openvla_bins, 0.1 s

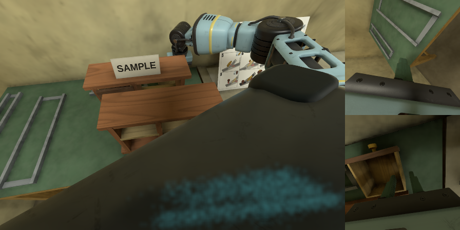R 31 -214 706, 0 47 88, 99 -14 8, 36. L -618 241 344, -28 -17 94, 37 89 27, 0. Base. Head -32 57. Camera 536, 0 -54 -84

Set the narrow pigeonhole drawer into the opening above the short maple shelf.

128 128 129 128 128 128 83 128 128 128 128 128 128 0 128 128 128 128 128
